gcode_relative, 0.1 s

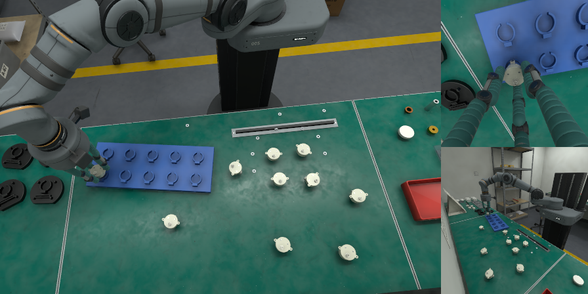R 476 -497 858, 0 0 -100, -36 93 0, 33. Base. Camera 754 -163 1528, -42 0 -91, 10 99 -4

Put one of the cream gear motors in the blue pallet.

G91 G1 X0.1 Y-0.3 Z-0.3 A0.0 B0.0 C0.0 S26.6
